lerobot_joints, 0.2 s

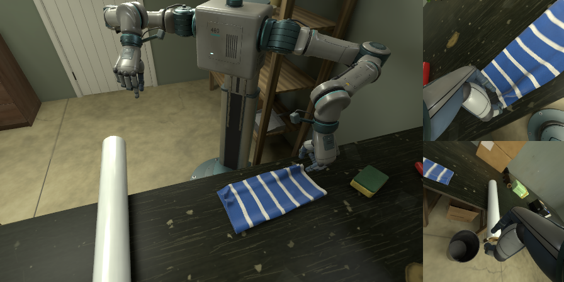R joints 91 71 106 131 -77 -88 67, 467 -148 1016, 0 1 -100, 94 35 0, 11, tips 15 26 122, 15 68 123, 6 36 87, -8 31 78, -18 32 70. L joints 117 104 61 122 -76 -105 101, 386 410 871, -28 -30 -91, -61 -68 41, 13, tips 15 -25 122, 15 -70 123, 6 -36 86, -9 -32 79, -18 -32 70. Torso joints 766. Camera 950 369 1410, -65 -34 -68, -46 89 0
{"right_j1.pos": 91.3, "right_j2.pos": 71.3, "right_j3.pos": 105.6, "right_j4.pos": 130.9, "right_j5.pos": -76.7, "right_j6.pos": -87.8, "right_j7.pos": 67.4, "right_grip.pos": 12, "right_thumb_x.pos": 14.9, "right_thumb_y.pos": 26.4, "right_thumb_z.pos": 122.0, "right_index_x.pos": 14.9, "right_index_y.pos": 68.2, "right_index_z.pos": 122.9, "right_middle_x.pos": 6.2, "right_middle_y.pos": 36.2, "right_middle_z.pos": 86.7, "right_ring_x.pos": -8.3, "right_ring_y.pos": 31.5, "right_ring_z.pos": 77.8, "right_little_x.pos": -18.0, "right_little_y.pos": 32.0, "right_little_z.pos": 70.0, "left_j1.pos": 117.3, "left_j2.pos": 103.7, "left_j3.pos": 60.6, "left_j4.pos": 122.3, "left_j5.pos": -75.7, "left_j6.pos": -104.8, "left_j7.pos": 101.2, "left_grip.pos": 14, "left_thumb_x.pos": 15.2, "left_thumb_y.pos": -25.4, "left_thumb_z.pos": 121.7, "left_index_x.pos": 15.0, "left_index_y.pos": -70.0, "left_index_z.pos": 123.1, "left_middle_x.pos": 6.1, "left_middle_y.pos": -36.3, "left_middle_z.pos": 86.4, "left_ring_x.pos": -8.9, "left_ring_y.pos": -31.7, "left_ring_z.pos": 78.5, "left_little_x.pos": -18.0, "left_little_y.pos": -32.2, "left_little_z.pos": 70.1, "t1.pos": 766.0}

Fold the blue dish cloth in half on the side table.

{"right_j1.pos": 91.3, "right_j2.pos": 71.3, "right_j3.pos": 105.7, "right_j4.pos": 130.9, "right_j5.pos": -76.7, "right_j6.pos": -87.8, "right_j7.pos": 67.4, "right_grip.pos": 11, "right_thumb_x.pos": 14.8, "right_thumb_y.pos": 26.6, "right_thumb_z.pos": 122.0, "right_index_x.pos": 14.7, "right_index_y.pos": 68.1, "right_index_z.pos": 123.0, "right_middle_x.pos": 6.2, "right_middle_y.pos": 36.3, "right_middle_z.pos": 86.8, "right_ring_x.pos": -8.3, "right_ring_y.pos": 31.4, "right_ring_z.pos": 77.2, "right_little_x.pos": -18.2, "right_little_y.pos": 32.2, "right_little_z.pos": 70.1, "left_j1.pos": 117.7, "left_j2.pos": 103.7, "left_j3.pos": 61.0, "left_j4.pos": 121.2, "left_j5.pos": -73.7, "left_j6.pos": -105.3, "left_j7.pos": 98.7, "left_grip.pos": 13, "left_thumb_x.pos": 15.1, "left_thumb_y.pos": -25.6, "left_thumb_z.pos": 121.7, "left_index_x.pos": 14.9, "left_index_y.pos": -69.8, "left_index_z.pos": 123.1, "left_middle_x.pos": 6.1, "left_middle_y.pos": -36.3, "left_middle_z.pos": 86.5, "left_ring_x.pos": -8.9, "left_ring_y.pos": -31.6, "left_ring_z.pos": 77.7, "left_little_x.pos": -17.8, "left_little_y.pos": -32.5, "left_little_z.pos": 71.0, "t1.pos": 766.0}
